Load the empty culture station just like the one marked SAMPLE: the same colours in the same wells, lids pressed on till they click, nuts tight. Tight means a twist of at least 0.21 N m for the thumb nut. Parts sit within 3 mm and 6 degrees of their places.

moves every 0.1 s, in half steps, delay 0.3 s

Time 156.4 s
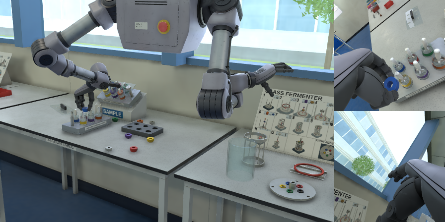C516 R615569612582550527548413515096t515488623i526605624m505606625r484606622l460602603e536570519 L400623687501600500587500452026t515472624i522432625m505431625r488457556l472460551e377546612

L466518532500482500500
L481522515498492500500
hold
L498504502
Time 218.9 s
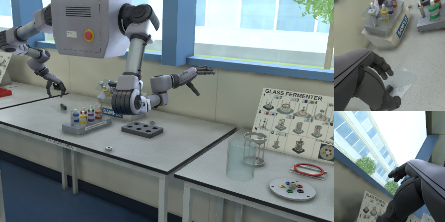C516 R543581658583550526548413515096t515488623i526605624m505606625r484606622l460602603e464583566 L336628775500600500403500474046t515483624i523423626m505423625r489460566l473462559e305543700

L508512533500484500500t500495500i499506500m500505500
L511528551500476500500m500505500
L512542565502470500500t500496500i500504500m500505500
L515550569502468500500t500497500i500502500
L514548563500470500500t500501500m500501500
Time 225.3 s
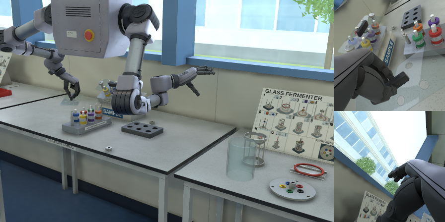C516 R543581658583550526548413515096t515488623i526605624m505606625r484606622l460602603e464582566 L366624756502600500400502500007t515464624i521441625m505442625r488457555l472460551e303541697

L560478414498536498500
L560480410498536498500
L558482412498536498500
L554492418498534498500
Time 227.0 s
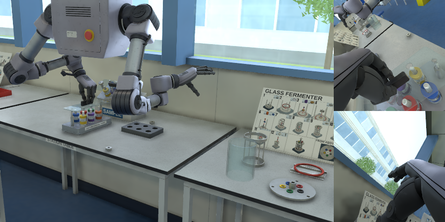C516 R543581658583550526548413515096t515488623i526605624m505606625r484606622l460602603e464582566 L396620711503600496420505560007t515464624i521441625m505442625r488457555l472460551e322577672

L500498500
hold
L500500498
L498502496
L496504496
L496504498
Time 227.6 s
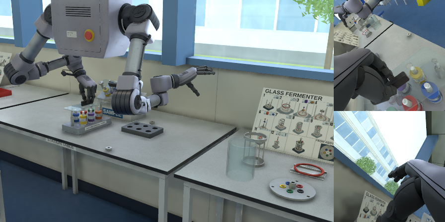C516 R543581658583550526548413515096t515488623i526605624m505606625r484606622l460602603e464582566 L396620711503600496420505560007t515464624i521441625m505442625r488457555l472460551e322578672

L498506498
L498508500
L498510500
L500512500
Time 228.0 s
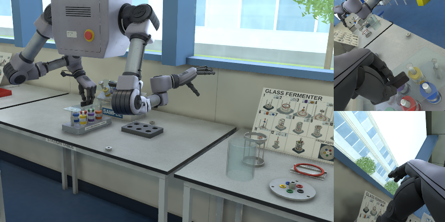C516 R543581658583550526548413515096t515488623i526605624m505606625r484606622l460602603e464582566 L396621711503600496420505560007t515464624i521441625m505442625r488457555l472460551e322577671

L500512500
L500510500
L500510500
L500510500
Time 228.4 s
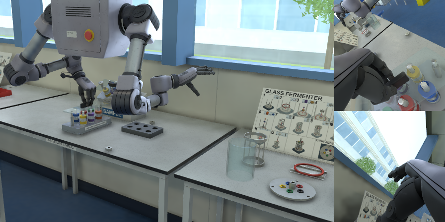C516 R543581658583550526548413515096t515488623i526605624m505606625r484606622l460602603e464582566 L395623710503600496420505560007t515464624i521441625m505442625r488457555l472460551e323579669

L500510500
L500510500
L500510500
L500512500
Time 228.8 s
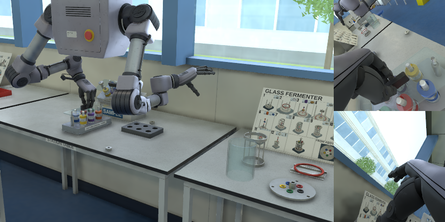C516 R543581658583550526548413515096t515488623i526605624m505606625r484606622l460602603e464582566 L396626710503600496420505560007t515464624i521441625m505442625r488457555l472460551e325581668

L500508500
L500504500
L500500500
Lt507460477i498524488
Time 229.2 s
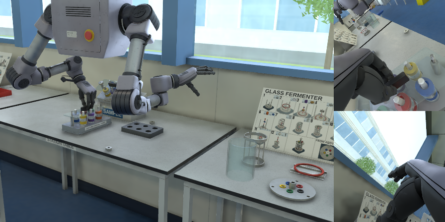C516 R543581658583550526548413515096t515488623i526605624m505606625r484606622l460602603e464582566 L396628710503600496420505560007t515464624i521441625m505442625r488457555l472460551e327582666

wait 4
Lt506467483i498519491m500519489
Lt502486495i499508497m500508496
Lt500501500i500499500m500500501
Lm500499500
Li500499500
Lt500500499m500499499
Lt500502500i500498500m500498500
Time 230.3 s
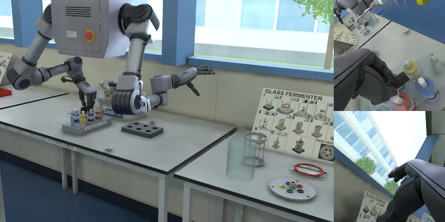C516 R543581658583550526548413515096t515488623i526605624m505606625r484606622l460602603e464582566 L396628710503600496420505560010t515465624i522440625m505441626r488457555l472460551e328582666

Lt500506500i501494500m500494500r500501503l500501502
Lt500509500i501491499m500491499r500502506l500501504
Li501494500m500494500r500503507l500501504
Lt500507501i500498500m500497500r500501506l500501505
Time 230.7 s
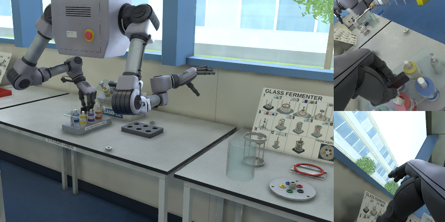C516 R543581658583550526548413515096t515488623i526605624m505606625r484606622l460602603e464582566 L396628710503600496420505560013t515467624i522439626m505439626r488457555l472460551e328582666

Lt500508502r500501504l500501505
Lr500500503
L502492506498496500500t499509502i500498501m500498501
L505482512498492500500t499510502
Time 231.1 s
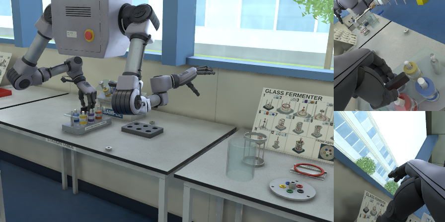C516 R543581658583550526548413515096t515488623i526605624m505606625r484606622l460602603e464582566 L396628710503600496420505560023t515470623i522433625m505433625r489460562l473461555e328582666

L510472523500484500500t499509501
L518468533500476500500
L523466540500470500500t500500499
L527466546500464500500t500495499i500501499m500501499
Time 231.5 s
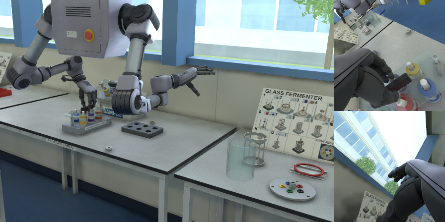C516 R543581658583550526548413515096t515488623i526605624m505606625r484606622l460602603e464582566 L396626711503600495418506557028t515474625i522431626m505431626r489460566l473462559e327582668

L523470544500466500500
L519474539500470500500
L516484529502478498500
L513494521502484498500
